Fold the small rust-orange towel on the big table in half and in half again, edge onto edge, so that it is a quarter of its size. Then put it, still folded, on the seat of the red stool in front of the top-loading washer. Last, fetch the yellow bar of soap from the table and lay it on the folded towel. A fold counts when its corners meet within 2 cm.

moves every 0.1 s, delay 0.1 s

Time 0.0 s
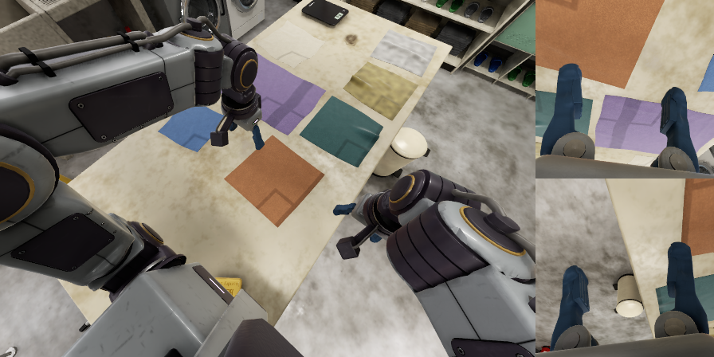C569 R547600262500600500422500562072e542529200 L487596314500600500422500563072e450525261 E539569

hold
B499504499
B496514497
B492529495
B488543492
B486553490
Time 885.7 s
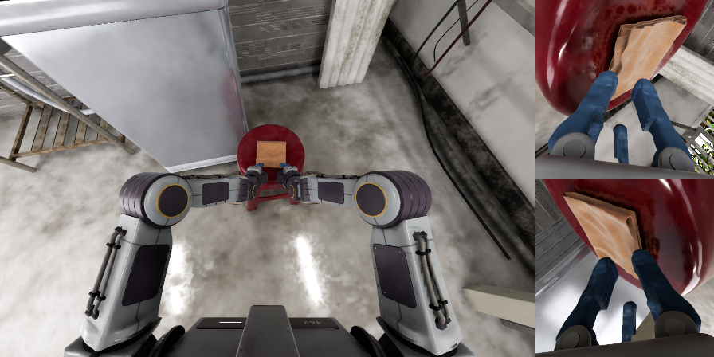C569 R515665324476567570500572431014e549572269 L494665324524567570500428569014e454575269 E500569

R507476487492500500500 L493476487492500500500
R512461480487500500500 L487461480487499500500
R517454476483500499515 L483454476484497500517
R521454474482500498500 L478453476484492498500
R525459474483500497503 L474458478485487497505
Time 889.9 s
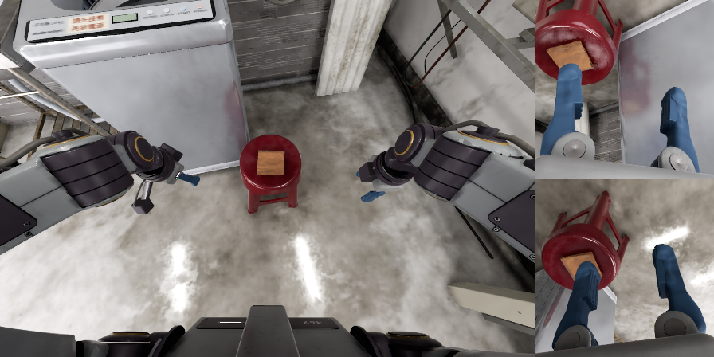C569 R560608285500600500500500400048e570527227 L445608295500597525413487548072e416534232 E500569

R500472500e500473500 L500472500e500473500
R500473500e500473500 L500473500e500473500
R500473500e500473500 L500473500e500473500
R500474500e500473501 L500475500e500473501
R500473500e500473501 L500474501e500473500
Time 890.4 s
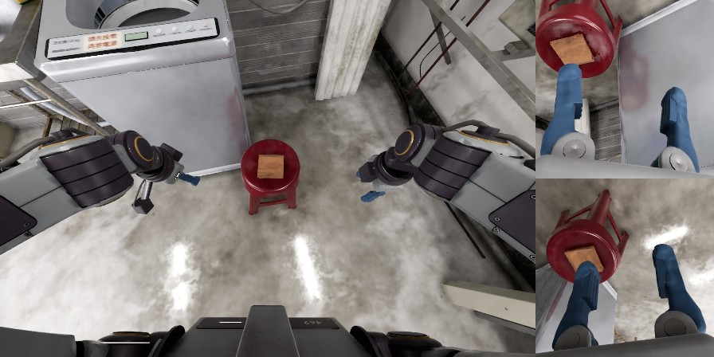C569 R560608285500600500500500400048e570527227 L445608295500597525413487548072e416534232 E500569

R500474500e500473501 L500474500e500473500
R500473500e500473500 L500472500e500473499
R500474500e500473500 L500473500e499473500
R500473500e500473500 L500473500e500473500
R500473500e500473500 L500473500e500473500
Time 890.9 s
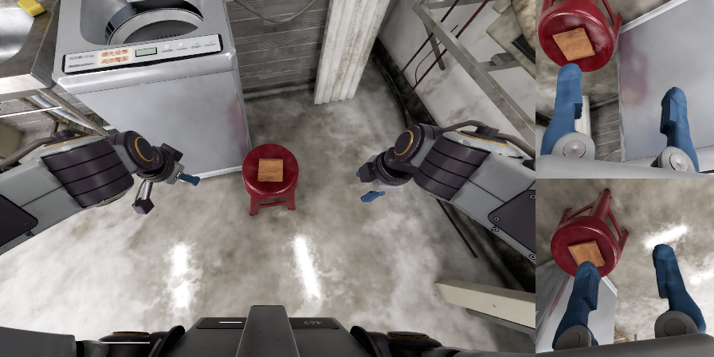C569 R560608285500600500500500400048e570527227 L445608295500597525413487548072e416534233 E500569

R500473500e500473500 L500473500e500473500
R500472500e500473500 L500472500e500473500
R500473500e500473500 L500474500e500473500
R500473500e500473500 L500473500e500473500
R500473500e500473500 L500473500e500473500
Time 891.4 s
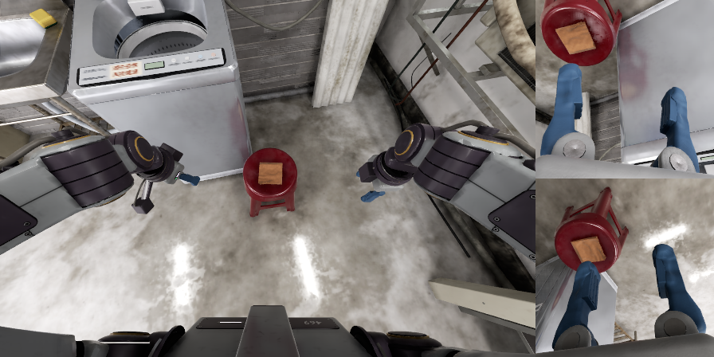C569 R560608285500600500500500400048e570527227 L445608295500597525413487548072e416534233 E500569

R500473500e500473500 L500473500e500473500
R500474500e500473501 L500474500e500473500
R500477500e501474502 L500477500e499474502
R500482500e501476504 L500481500e499477503
R500487500e501482503 L500487500e499483502
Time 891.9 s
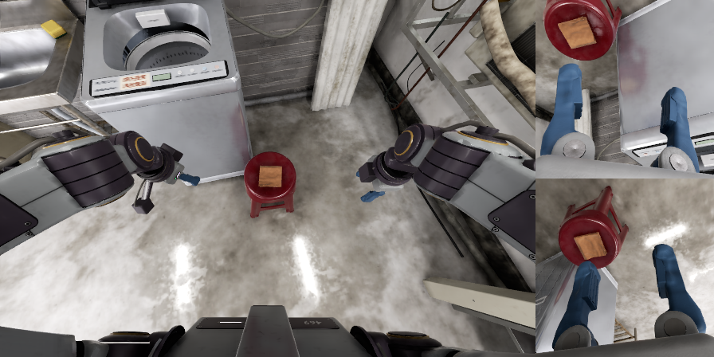C569 R560609285500600500500500400048e570528228 L445609295500597525413487548072e416535233 E500569

R500492500 L500492500
hold
hold
hold
hold
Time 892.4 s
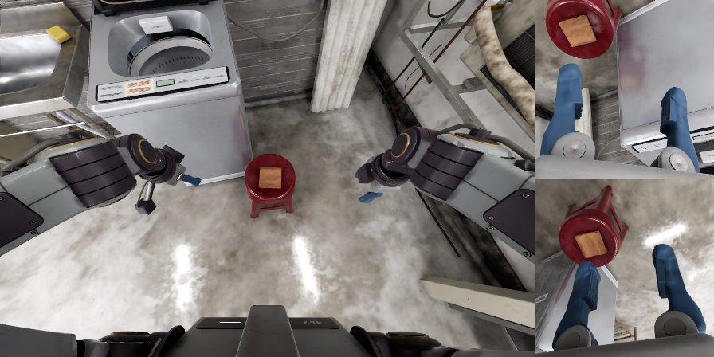C569 R560610285500600500500500400048e570528228 L445610295500597525413487548072e416535233 E500569

hold
B498504503
B495512508
B491524515
B488534522
B484544528
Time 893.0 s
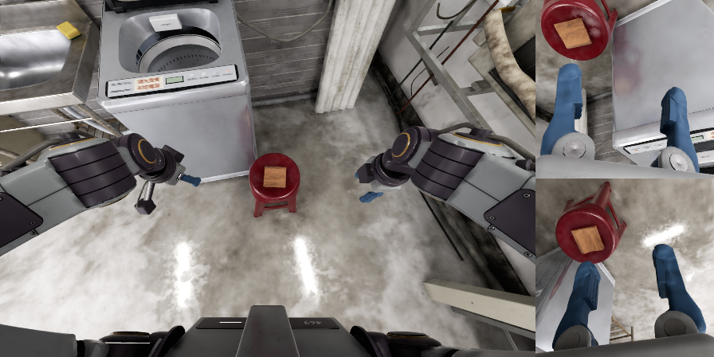C569 R560610285500600500500500400048e570528228 L445610295500597525413487548072e416535233 E500569

B481551533
B478558537
B476562540
B474565542
B474565542
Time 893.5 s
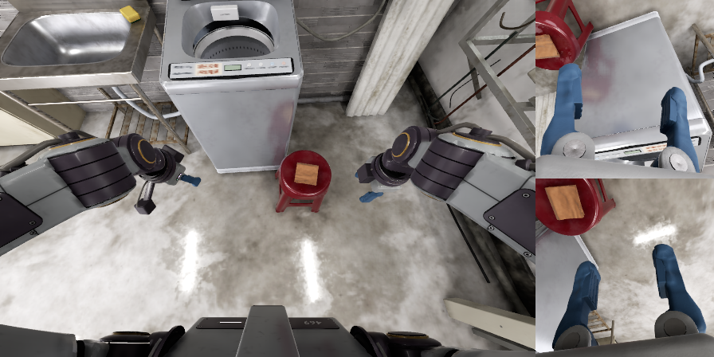C569 R560610285500600500500500400048e570528228 L445610295500597525413487548072e416535233 E500569

B474564541
B476561540
B478556537
B481550533
B484542527
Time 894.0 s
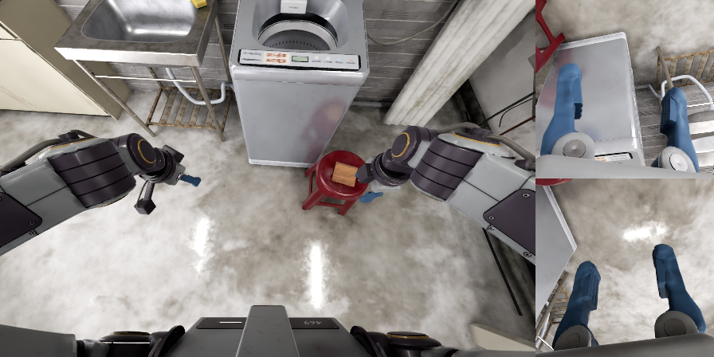C569 R560610285500600500500500400048e573528228 L445610295500597525413487548072e419535235 E500569

B488533521
B492522515
B496511508
B498506504
B500511506
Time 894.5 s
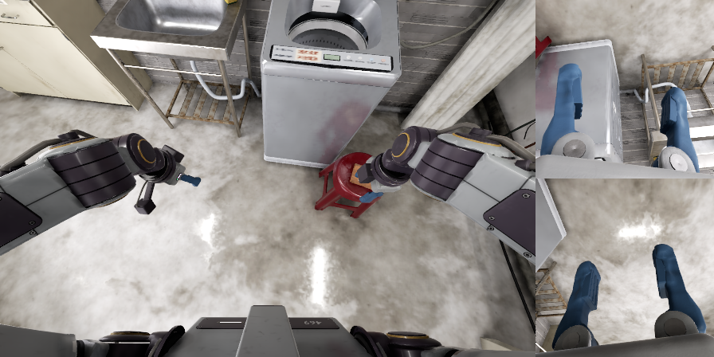C569 R560610285500600500500500400048e570528228 L445610295500597525413488548072e416535233 E500569

B500522513
B500535520
B499545527
B499554532
L499500500 B499561536
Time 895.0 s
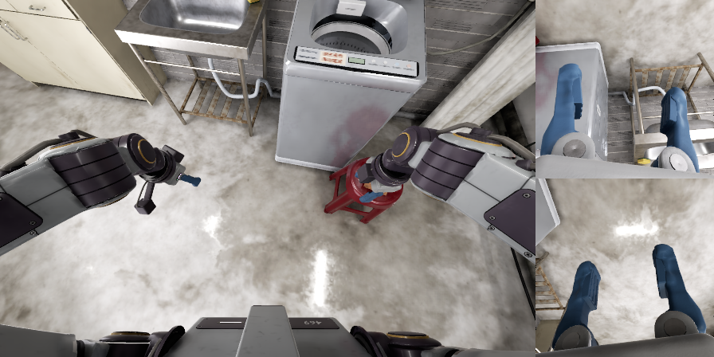C569 R560610285500600500500500400048e570528228 L445610295500597525413488548072e416535233 E500569

B499566538
B498569541
B497570542
B497569541
B498566539
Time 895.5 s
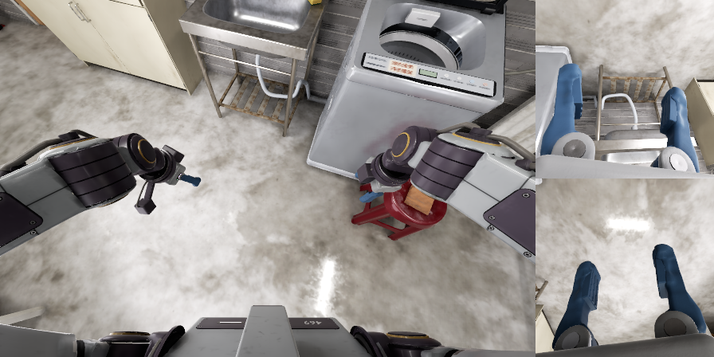C569 R560610285500600500500500400048e570528228 L445610295500597525413487548072e416535233 E500569

B499561536
B499554533
B499545528
B499536522
B500525515
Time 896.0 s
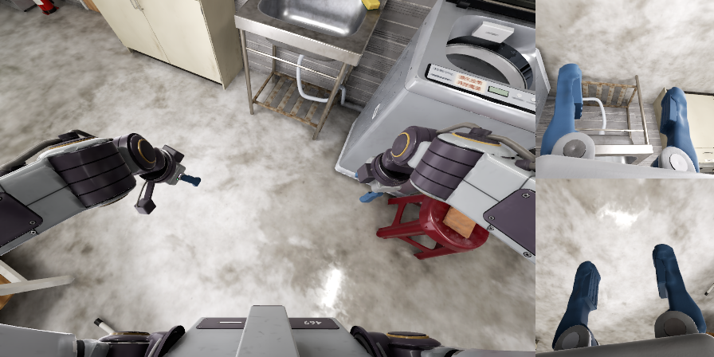C569 R560610285500600500500500400048e570528228 L445610295500597525413487548072e416535233 E500569

B500514508
B501506504
B503509506
B507519512
B511532520
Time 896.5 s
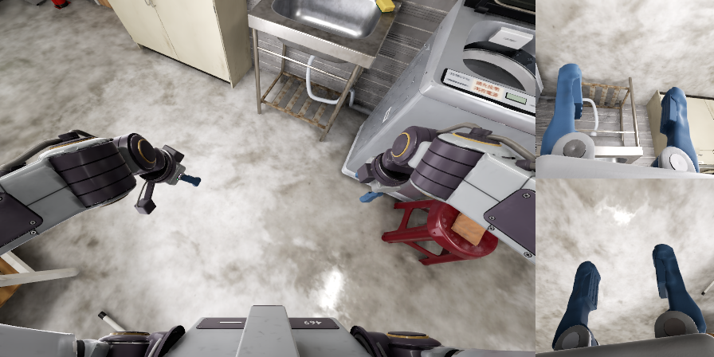C569 R561609285500600500500500400048e570528228 L446610295500597525413488548072e416535233 E500569

B515542526
B517551531
B519557536
B520563539
B521566541
